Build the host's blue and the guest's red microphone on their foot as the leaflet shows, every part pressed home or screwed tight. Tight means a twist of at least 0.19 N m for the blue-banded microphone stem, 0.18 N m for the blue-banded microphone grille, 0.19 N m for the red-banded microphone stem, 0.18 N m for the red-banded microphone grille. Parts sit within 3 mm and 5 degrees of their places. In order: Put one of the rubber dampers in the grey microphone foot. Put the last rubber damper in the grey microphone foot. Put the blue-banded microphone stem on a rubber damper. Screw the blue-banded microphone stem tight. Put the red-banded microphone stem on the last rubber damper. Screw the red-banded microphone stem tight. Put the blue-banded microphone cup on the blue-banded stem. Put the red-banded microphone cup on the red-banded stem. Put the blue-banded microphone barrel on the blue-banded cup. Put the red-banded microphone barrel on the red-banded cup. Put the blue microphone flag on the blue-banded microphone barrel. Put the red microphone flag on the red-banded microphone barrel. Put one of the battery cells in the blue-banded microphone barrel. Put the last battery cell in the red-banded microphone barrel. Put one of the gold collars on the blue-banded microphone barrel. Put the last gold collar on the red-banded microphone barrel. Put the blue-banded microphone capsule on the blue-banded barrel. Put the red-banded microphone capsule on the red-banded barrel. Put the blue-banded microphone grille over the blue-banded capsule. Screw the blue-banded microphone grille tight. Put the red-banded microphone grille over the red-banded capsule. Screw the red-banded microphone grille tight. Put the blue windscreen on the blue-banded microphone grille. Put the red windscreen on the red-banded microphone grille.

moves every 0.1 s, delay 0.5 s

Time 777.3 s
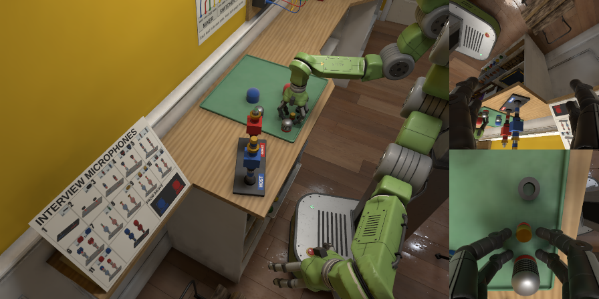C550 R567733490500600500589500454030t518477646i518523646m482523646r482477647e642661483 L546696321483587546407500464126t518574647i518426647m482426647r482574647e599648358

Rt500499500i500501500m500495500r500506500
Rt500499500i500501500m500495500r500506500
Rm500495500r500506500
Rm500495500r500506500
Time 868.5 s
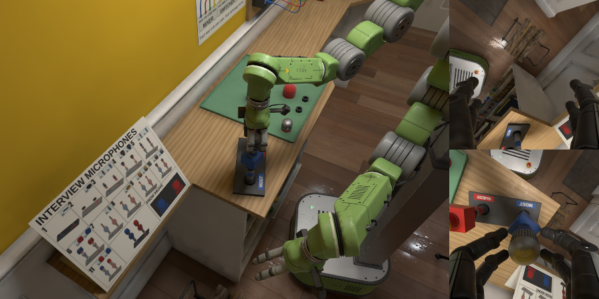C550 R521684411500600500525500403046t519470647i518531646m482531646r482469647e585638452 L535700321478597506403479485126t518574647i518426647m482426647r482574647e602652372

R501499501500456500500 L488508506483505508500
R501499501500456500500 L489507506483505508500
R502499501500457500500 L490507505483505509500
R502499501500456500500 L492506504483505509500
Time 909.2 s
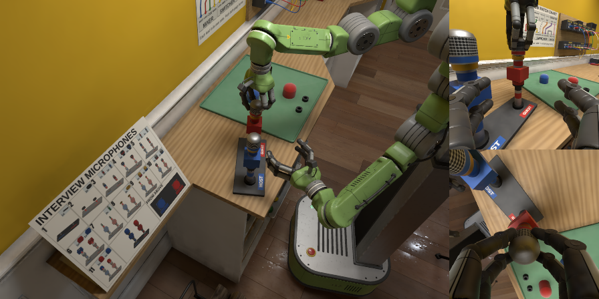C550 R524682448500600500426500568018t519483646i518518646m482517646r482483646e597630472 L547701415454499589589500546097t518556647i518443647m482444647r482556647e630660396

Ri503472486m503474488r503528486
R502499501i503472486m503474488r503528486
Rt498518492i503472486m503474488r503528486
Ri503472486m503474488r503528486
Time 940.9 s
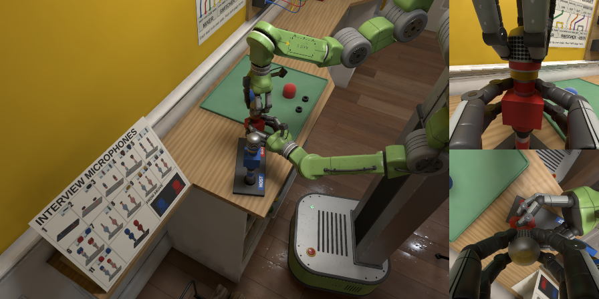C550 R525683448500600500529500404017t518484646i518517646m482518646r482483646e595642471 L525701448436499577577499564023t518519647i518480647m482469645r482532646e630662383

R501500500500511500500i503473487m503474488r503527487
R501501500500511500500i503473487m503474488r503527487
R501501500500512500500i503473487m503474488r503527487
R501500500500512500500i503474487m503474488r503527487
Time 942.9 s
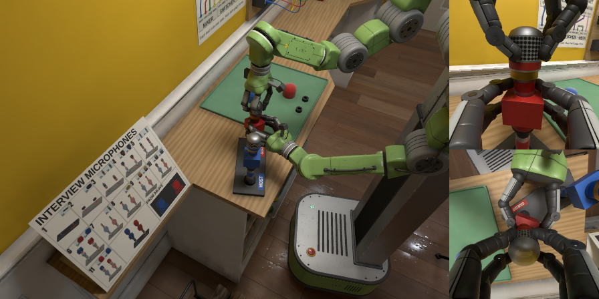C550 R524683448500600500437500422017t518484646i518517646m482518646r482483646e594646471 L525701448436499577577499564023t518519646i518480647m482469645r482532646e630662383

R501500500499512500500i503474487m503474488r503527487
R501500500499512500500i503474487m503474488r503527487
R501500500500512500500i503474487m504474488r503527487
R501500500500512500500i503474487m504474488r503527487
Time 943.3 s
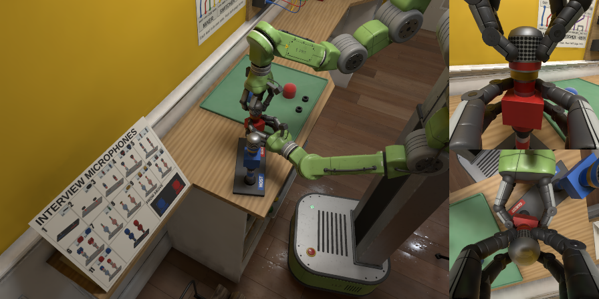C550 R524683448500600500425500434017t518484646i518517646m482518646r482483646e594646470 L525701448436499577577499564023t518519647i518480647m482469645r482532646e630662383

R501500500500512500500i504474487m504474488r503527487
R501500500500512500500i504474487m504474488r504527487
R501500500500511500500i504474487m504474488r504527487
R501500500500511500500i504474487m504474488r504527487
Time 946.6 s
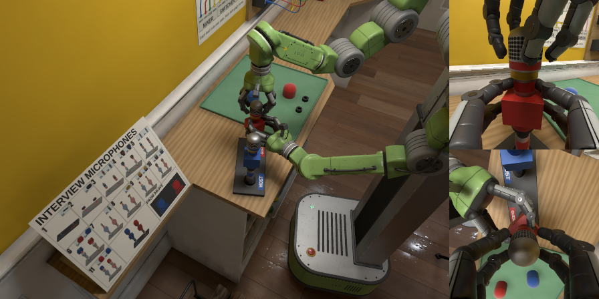C550 R524683448500600500401500516042t518471646i518529646m482529646r482470646e593650470 L525701448436499577577499564023t518519647i518480647m482469645r482532646e630662383

R501499501500452500500
R501499500500452500500
R502499500500452500500
R502500500500452500500
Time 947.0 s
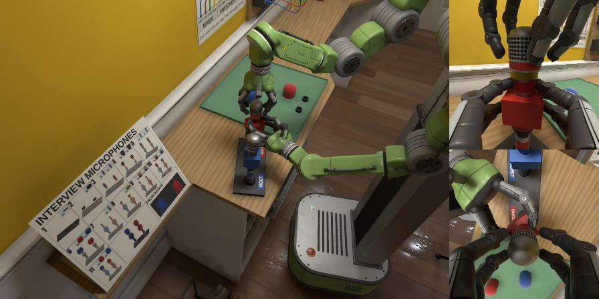C550 R524683448500600500400500493043t519471646i518529646m482529646r482470646e594647470 L525701448436499577577499564023t518519647i518480647m482469645r482532646e630662383

R501499500500452500500e502490501
R501499500500452500500
R501499500500452500500
R501500500500452500500
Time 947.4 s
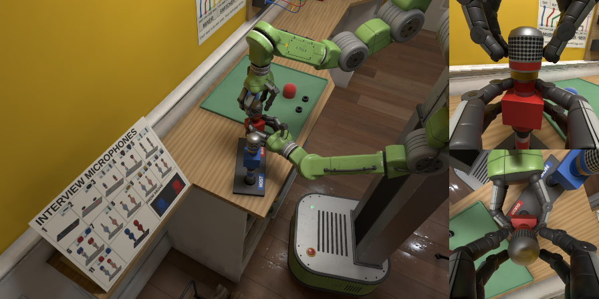C550 R524683448500600500429500430043t519471646i518529646m482529646r482471646e595643471 L525701448436499577577499564023t518519647i518480647m482469645r482532646e630662383

R501499500500452500500
R502499500500452500500
R502499500500452500500
R501500501500452501500
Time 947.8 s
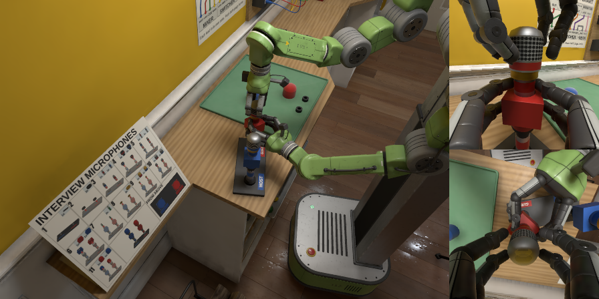C550 R525683448501600500493500400043t519471646i518529646m482529646r482471646e596640471 L525701448436499577577499564023t518519647i518480647m482469645r482532646e630662383

R501500500500451500500
R501499500500451500500
R501498500500452500500
R501499501500452500500
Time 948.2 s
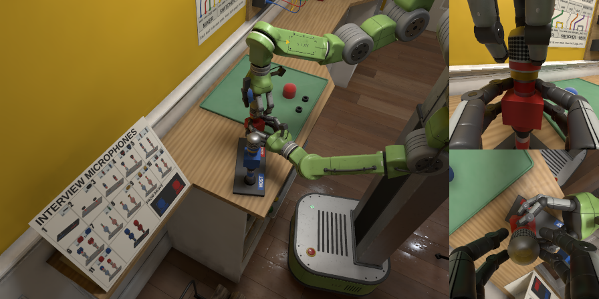C550 R525683448501600500561500420043t519471646i518529646m482529646r482471646e596637471 L525701448436499577577499564023t518519647i518480647m482469645r482532646e630662383

R501500500500452500500
R501500500499452500500
R501499500500452500500
R502499500500452501500
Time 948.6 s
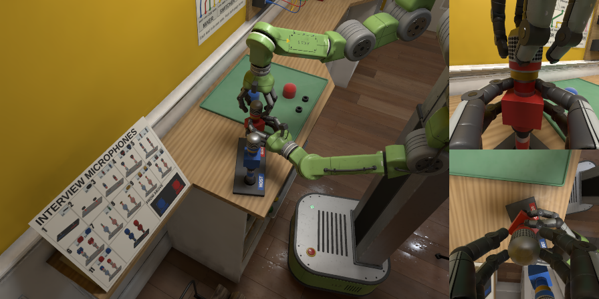C550 R525683448500600500598500481043t519471646i518529646m482529646r482471646e597634471 L525701448436499577577499564023t518519647i518480647m482469645r482532646e630662383

R502499500500452501500
R501499501500452500500
R501499501500452500500
R501499500500454500500
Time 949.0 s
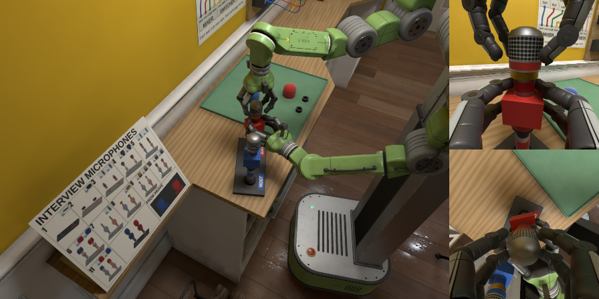C550 R524683449501600500586500550043t519471646i518529646m482529646r482471646e597631471 L525701448436499577577499564023t518519647i518480647m482469645r482532646e630662383

R502499500500462500500
R501498500500474500500
R501499500500487500500
R501499500
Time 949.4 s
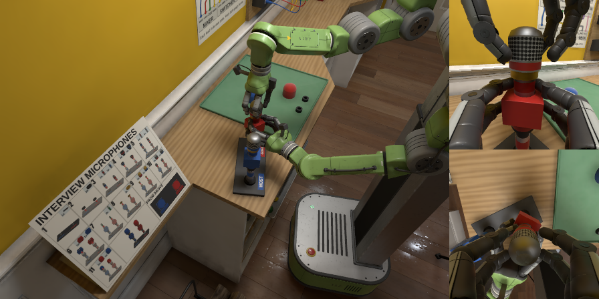C550 R524683449500600500531500595043t519471646i518529646m482529646r482471646e598628472 L525701448436499577577499564023t518519647i518480647m482469646r482532646e630662383

hold
hold
hold
hold
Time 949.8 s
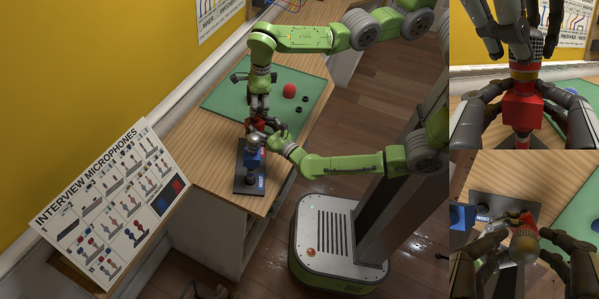C550 R524683448500600500483500599043t519471646i518529646m482529646r482471646e598626472 L525701448436499577577499564023t518519647i518480647m482469646r482532646e630662383

R501500500
hold
R501500500
hold
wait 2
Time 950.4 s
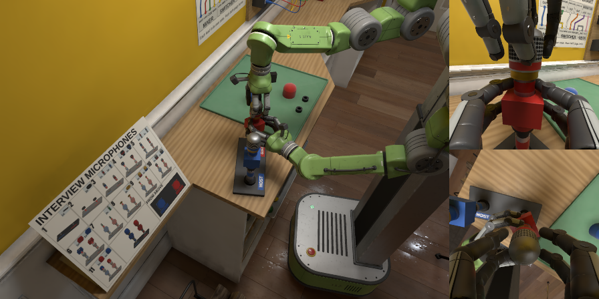C550 R524683448500600500482500598043t519471646i518529646m482529646r482471646e598626472 L525701448436499577577499564023t518519647i518480647m482469646r482532646e630662383

Rt500504500i500496500m500496500r500504500
hold
Ri500496500m500496500r500504500
Rt500504500i500496500m500496500r500504500
Ri500496500m500496500r500504500
Rt500504500i500496500m500496500r500504500
Rt500504500i500496500m500496500r500504500
Ri500496500m500496500r500504500
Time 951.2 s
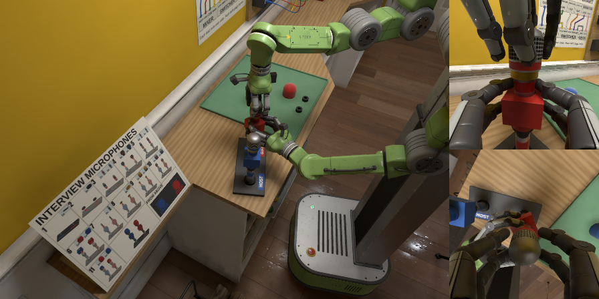C550 R524683448500600500482500598035t519474646i518526646m482525646r482474646e598626472 L525701448436499577577499564023t518519647i518480647m482469646r482532646e630662383

Rt500504500i500499500m500501500r500504500
Rt500499500m500499500r500501500
Rt500507498i500488496m500487496r500512496
Rt500514494i500476490m500476490r500522490
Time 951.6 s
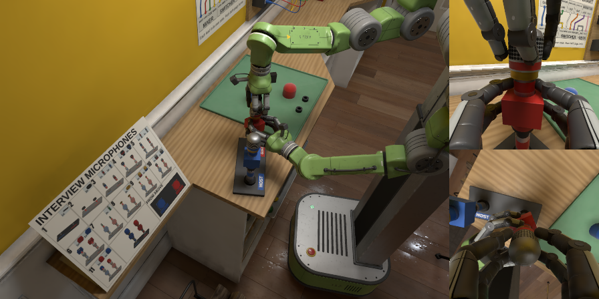C550 R524683448500600500482500598026t519480646i518522646m482521646r482479646e598626472 L525701448436499577577499564023t518519646i518480647m482469646r482532646e630662383

Rt500519492i500471487m500471487r500529487
Rr500527488
Rm500474488r500526488
hold
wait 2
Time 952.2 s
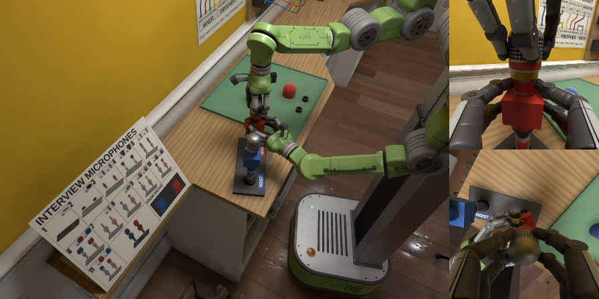C550 R524684448500600500482500598019t519483645i518518645m482518645r482482645e598626472 L525701448436499577577499564023t518519646i518480647m482469646r482532646e630662383

hold
R501499500500503500500
R501500500500507500500
R501500500500510500500
R501501500500511500500
R501501500500511500500
R501502500500511500500
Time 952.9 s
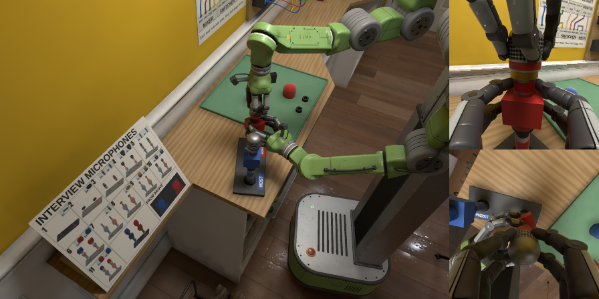C550 R524684448500600500482500598019t519483645i518518645m482518645r482483645e598626472 L525701448436499577577499564023t518519646i518480647m482469646r482532646e630662383

R501502500500512500500
R501501500500512500500
R501501500500512500500
R501501500500512500500
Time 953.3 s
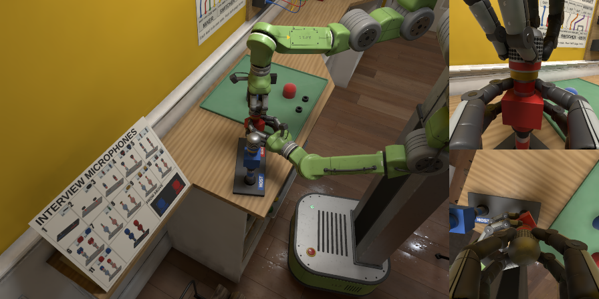C550 R524684449500600500497500600019t519483645i518518645m482518645r482483645e598627472 L525701448436499577577499564023t518519646i518480647m482469646r482532646e630662383

R501501500500511500500
R501501500500511500500
R501501500500512500500
R501501500500512500500
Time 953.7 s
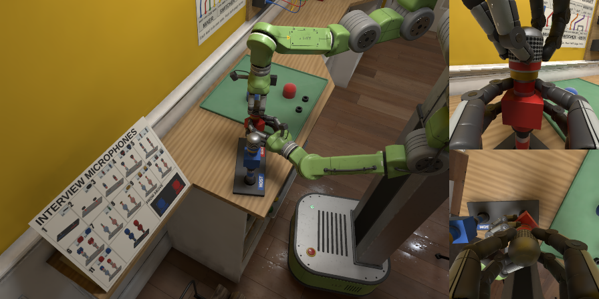C550 R524684449500600500514500599019t519483645i518518645m482518645r482483645e598628472 L525701448436499577577499564023t518519646i518480647m482469646r482532646e630662383

R501501500500512500500
R501501500500512500500i501474488m501474488
R501501500500512500500i501474488m501474488
R501501500500511500500i501474489m501474488r501525489
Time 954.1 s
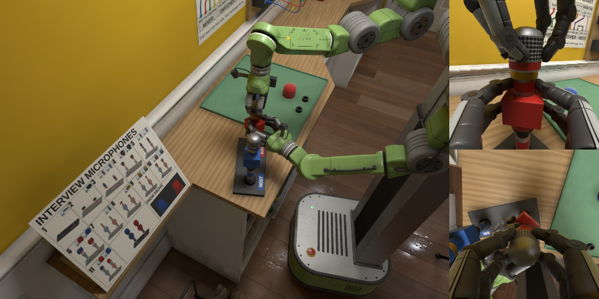C550 R524684449500600500531500595019t519483645i518518645m482518645r482483645e598629472 L525701448436499577577499564023t518519646i518480647m482469646r482532646e630662383

R501501500500511500500
R501501500500512500500
R501501500500512500500
R501501500500512500500i501474488m501474488r501525489
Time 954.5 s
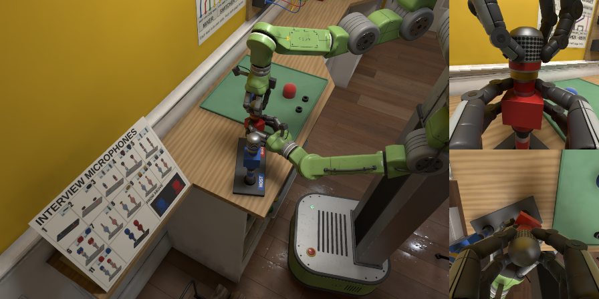C550 R524684449500600500547500588019t519483645i518518645m482518645r482483645e597630472 L525701448436499577577499564023t518519646i518480647m482469646r482532646e630662383

R501501500500512500500
R501501500500512500500
R501501500500511500500t498517492i501474488m501474488r501524489
R501501500500511500500i501474488m501474488r501524489
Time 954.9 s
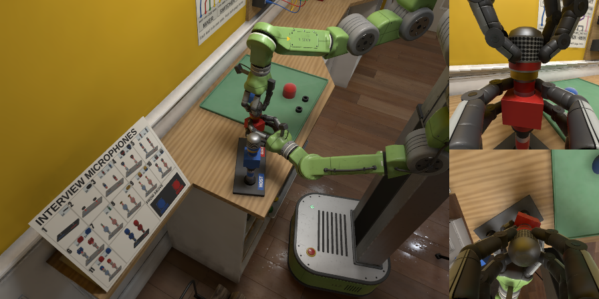C550 R524684449500600500562500579019t519483645i518518645m482518645r482483645e597631472 L525701448436499577577499564023t518519646i518480647m482469646r482532646e630662383

R501501500500512500500i501474488m501474488r501524489
R501501500500512500500i501474488m501474488r501524489
R501501500500512500500i501474488m501474488r501524489
R502501500500512500500i501474488m501474488r501524489
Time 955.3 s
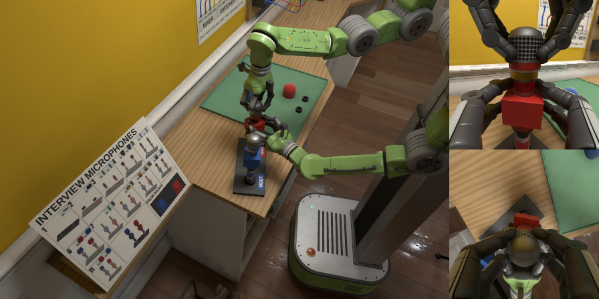C550 R524684449500600500575500567019t519483645i518518645m482518645r482483645e597632472 L525701448436499577577499564023t518519646i518480647m482469646r482532646e630662383

R502501500500511500500i501474488m501474488r501524489
R501501500500511500500i501474488m501474488r501524489
R501501500500512500500i501474488m501474488r501524489
R501501500500512500500i501474488m501474488r501524489
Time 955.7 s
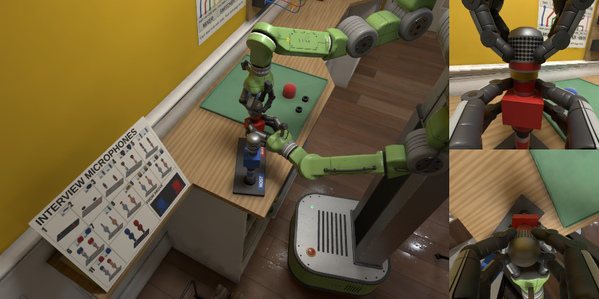C550 R524684449500600500585500553019t519483645i518518645m482518645r482483645e597632471 L525701448436499577577499564023t518519646i518480647m482469646r482532646e630662383

R501501500500512500500i501474488m501474488r501524489
R501501500500512500500i501474488m501474488r501524489
R502501500500512500500i501474488m501474488r501524489
R502501500500511500500i501474488m501474488r501524489
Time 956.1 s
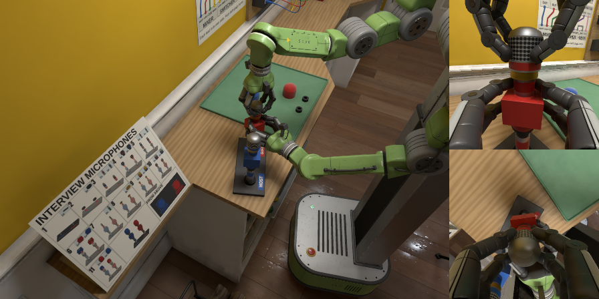C550 R524684449500600500593500537019t519483645i518518645m482518645r482483645e597633471 L525701448436499577577499564023t518519646i518480647m482469646r482532646e630662383

R501501500500511500500i501474488m501474488r501524489
R501502500500512500500i501474488m501474488r501524489
R502501500500512500500i501474488m501474488r502524489
R502501500500511500500i502474488m501474488r502524489
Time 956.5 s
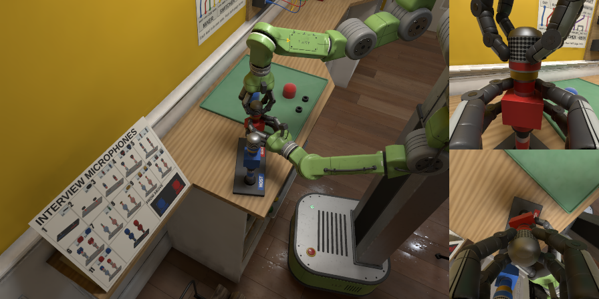C550 R525684449500600500598500520019t519483645i518518645m482518645r482483645e597634471 L525701448436499577577499564023t518519646i518480647m482469646r482532646e630662383

R501501500500511500500i502475488m502474488r502524489
R501501500500512500500i502475488m502474488r502524489
R501501500500512500500i502475488m502474488r502524489
R501501500500512500500i502475488m502474488r502524489
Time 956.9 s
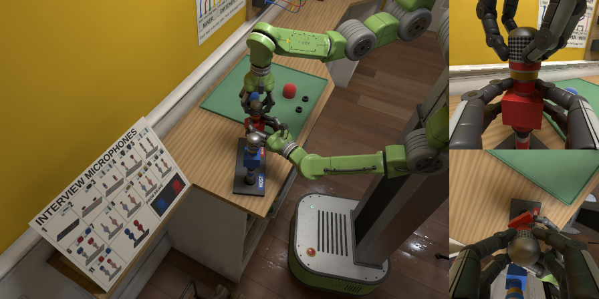C550 R525684449500600500600500503019t519483645i518518645m482518645r482483645e597635471 L525701448436499577577499564023t518519646i518480647m482469646r482532646e630662383

R501501500500512500500i502475488m502474488r502524489
R501500500500512500500i502475488m502474488r502524489 Lt501477490i499533484m499522494r499480494
R501501500500512500500i502475489m502474488r502524490
R501501500500512500500i502475489m502474488r502524490
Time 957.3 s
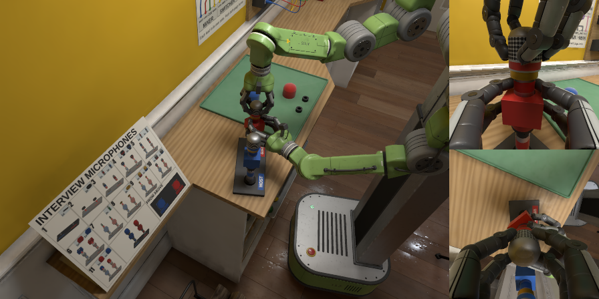C550 R525684448500600501599500486019t519483645i518518645m482518645r482483645e597636471 L525701448436499577577499564023t518519646i518480647m482469646r482532646e630662383

R502500500500511500500i502475489m502474488r502524490
R502500500500511500500i502475488m502474488r502524489
R501501500500512500500i502475488m502474488r502524489
R501501500500511500500i502475489m502474488r502524489
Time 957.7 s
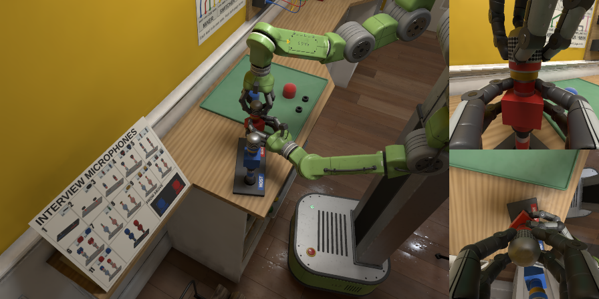C550 R525684448500600501595500469019t519483645i518518645m482518645r482483645e596637471 L525701448436499577577499564023t518519646i518480647m482469646r482532646e630662383

R501501500500508500500i502475489m502474488r502524489
R501501500500506500500i502475489m502474488r502524489
R501500500500505500500i502475489m502474488r502524489
R501499500500499500500i502475489m502474488r502524489
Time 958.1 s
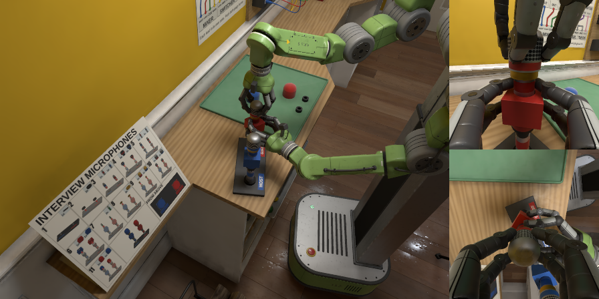C550 R525684448500600500588500453019t519483645i518518645m482518645r482483645e596638471 L525701448436499577577500564023t519519646i518480647m482469646r482532646e630662383

Ri502475489m502474488r502524489
Ri502475489m502474488r502524489
Ri502475489m502474488r502524489
Ri502475489m502474488r502524489
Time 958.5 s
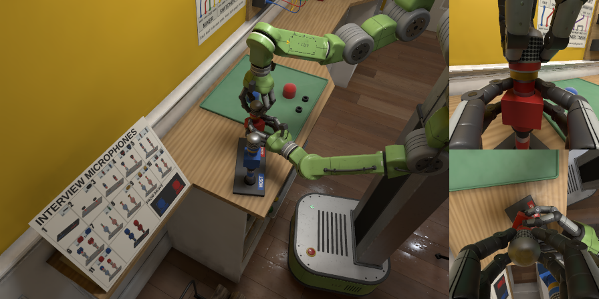C550 R525684448500600501583500444019t519483645i518518645m482518645r482483645e596638471 L525701448436499577577500564023t519519646i518480647m482469646r482532646e630662383

Ri502475489m502474488r502524489
R501498500500502500500i502475489m502474488r502524489
R501497500500503500500i502475489m502474488r502524489
R501497500500503500500i502475488m502474487r502524489
R501497500500504501500i502475488m502474487r502524489
R501497500500504501500i502475488m502474487r502524489
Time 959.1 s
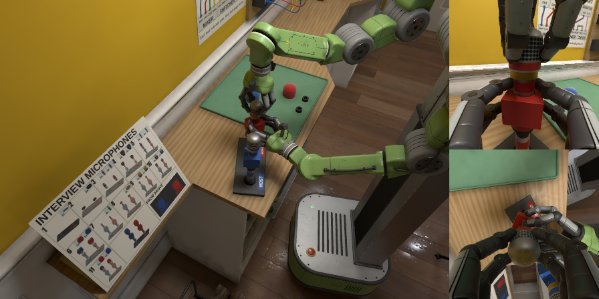C550 R525684448500600501584500445019t519483645i518518645m482518645r482483645e596638471 L525701448436499577577500564023t519519646i518480647m482469646r482532646e630662383

R501497500500504500500i502475489m502474488r502524489
R501498500500503500500i502475489m502474488r502524489
Ri502475488m502474487r502524489
R501497500500502500500i502475488m502474487r502524489
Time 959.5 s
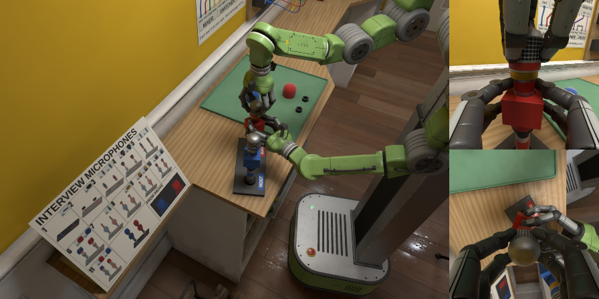C550 R525684448500600501581500441019t519483645i518518645m482518645r482483645e596638471 L525701448436499577577500564023t519519646i518480647m482469646r482532646e630662383

Ri502475488m502474487r502524489
R501498500500502500500i502475489m502474488r502524489
Ri502475489m502474488r502524489
R501497500500502501500i502475488m502474487r502524489
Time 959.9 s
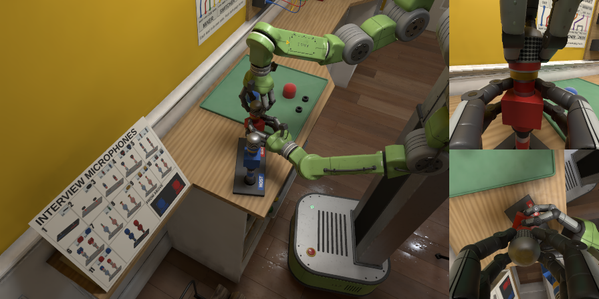C550 R525684448500600501579500439019t519483645i518518645m482518645r482483645e596638471 L525701448436499577577500564023t519519646i518480647m482469646r482532646e630662383

Ri502475488m502474487r502524489
R501498500500502500500i502475488m502474487r502524489
Ri502475488m502474487r502524489
R501498500500502500500i502475488m502474487r502524489
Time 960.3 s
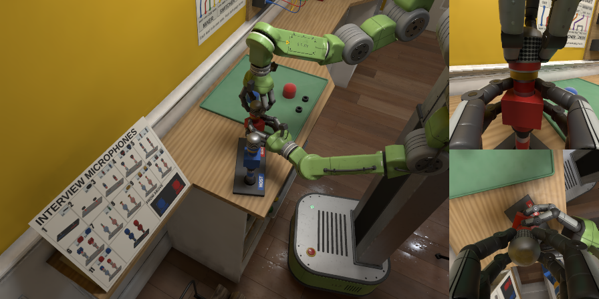C550 R525684448500600500578500437019t519483645i518518645m482518645r482483645e596638471 L525701448436499577577500564023t519519646i518480647m482469646r482532646e630662383

Ri502475488m502474487r502524489
R501498500500503500500i502475488m502474487r502524489
R501498500500504500500i502475488m502474487r502524489
R501498500500504500500i502475489m502474488r502524490
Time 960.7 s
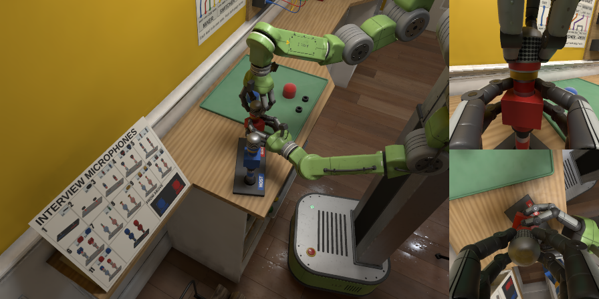C550 R525684448500600500577500436019t519483645i518518645m482518645r482483645e596638471 L525701448436499577577500564023t519519646i518480647m482469646r482532646e630662383

R501498500500504501500i502475489m502474488r502524490
R501498500500504501500i502475488m502474487r502524489
R501498500500504500500i502475488m502474487r502524489
Ri502475489m502474488r502524489
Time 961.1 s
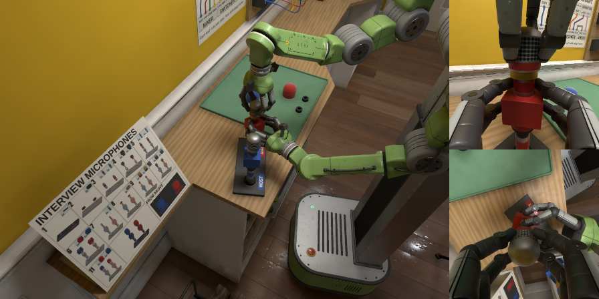C550 R525684448500600500575500433019t519483645i518518645m482518645r482483645e596638471 L525701448436499577577500564023t519519646i518480647m482469646r482532646e630662383

Ri502475489m502474488r502524489
Ri502475489m502474488r502524489
Ri502475488m502474487r502524489
Ri502475488m502474487r502524489
